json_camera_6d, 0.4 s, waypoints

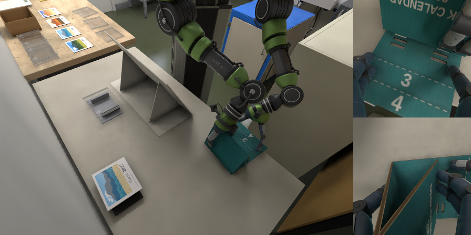R 163 88 727, -6 63 77, 83 -39 39, 66, tips 0 -36 146, 12 47 147, -12 47 147. L 271 87 758, -42 88 22, -78 -48 41, 119, tips 0 68 146, 12 -67 146, -12 -67 147. Base. Camera 654, 5 -62 -78
{"right": {"position": [0.163, 0.088, 0.727], "rotation": [-0.553, -0.666, 0.501, 0.831, -0.394, 0.394], "gripper": 0.066, "thumb": [0.000, -0.036, 0.146], "index": [0.012, 0.047, 0.147], "middle": [-0.012, 0.047, 0.147]}, "left": {"position": [0.271, 0.087, 0.758], "rotation": [-0.460, -0.005, -0.888, -0.780, -0.475, 0.407], "gripper": 0.119, "thumb": [0.000, 0.068, 0.146], "index": [0.012, -0.067, 0.146], "middle": [-0.012, -0.067, 0.147]}, "base": [0.000, 0.000, 0.000]}

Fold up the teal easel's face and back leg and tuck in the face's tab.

{"right": {"position": [0.168, 0.085, 0.726], "rotation": [-0.553, -0.666, 0.500, 0.831, -0.395, 0.392], "gripper": 0.052, "thumb": [0.000, -0.030, 0.146], "index": [0.012, 0.048, 0.147], "middle": [-0.012, 0.046, 0.147]}, "left": {"position": [0.270, 0.093, 0.766], "rotation": [-0.467, 0.002, -0.884, -0.784, -0.464, 0.413], "gripper": 0.104, "thumb": [0.000, 0.054, 0.148], "index": [0.012, -0.068, 0.147], "middle": [-0.012, -0.051, 0.150]}, "base": [0.000, 0.000, 0.000]}
